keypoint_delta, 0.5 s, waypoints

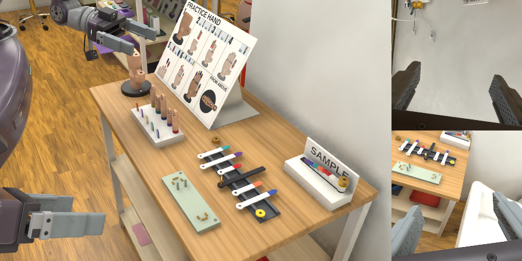R -167 409 355, 73 52 44, 66 -38 -65, 94. L -133 355 849, 89 18 -42, 42 3 91, 94. Base. Camera 668, 0 59 81, 100 0 0

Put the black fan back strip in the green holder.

R499501497 L499499496 B518523529
